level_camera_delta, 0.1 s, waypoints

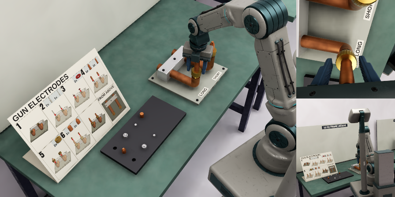R 166 1035 1073, 1 100 0, 94 -1 -33, 52. Camera 1979, -2 75 66, 100 3 0

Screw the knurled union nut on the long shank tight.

R500500500499466500500
